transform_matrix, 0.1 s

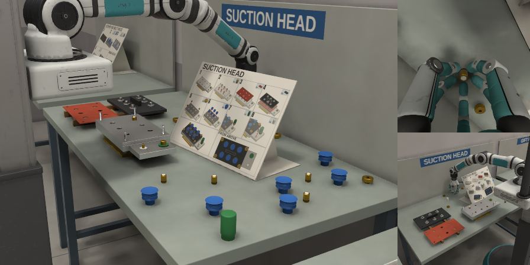R 766 120 27, 0 0 -100, 1 100 0, 30, tips 0 -23 146, 22 -7 147, 13 18 147, -14 18 146, -22 -7 146. Base. Camera -260 -1168 526, 51 80 -31, 84 -54 0
matrix: -1.000 0.006 0.003 0.766 0.006 1.000 0.001 0.120 -0.003 0.001 -1.000 0.027; gripper: 0.030; thumb: 0.000 -0.023 0.146; index: 0.022 -0.007 0.147; middle: 0.013 0.018 0.147; ring: -0.014 0.018 0.146; little: -0.022 -0.007 0.146
base: 0.000 0.000 0.000

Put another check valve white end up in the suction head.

matrix: -1.000 0.014 0.002 0.765 0.014 1.000 0.000 0.120 -0.002 0.000 -1.000 0.027; gripper: 0.022; thumb: 0.000 -0.018 0.146; index: 0.017 -0.005 0.147; middle: 0.010 0.014 0.147; ring: -0.011 0.014 0.146; little: -0.018 -0.005 0.146
